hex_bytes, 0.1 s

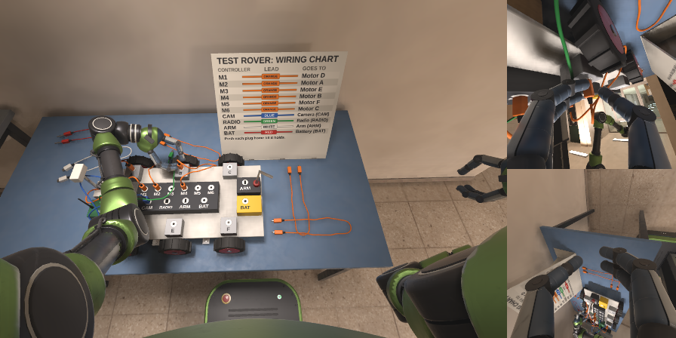R 547 561 289, -20 89 40, 7 42 -90, 24, tips 0 -22 145, 12 20 147, -12 20 146. L -261 718 440, 67 65 -36, 64 -26 72, 17, tips 0 19 145, 12 -11 144, -12 -20 146. Base. Head -1 60. Camera 1647, 0 87 50, 100 0 0

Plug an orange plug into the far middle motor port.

800800800800800800CEB8008008008008008008008008007FD8027F7800800800CEA80080080080081B80280080C7FF800800800800800
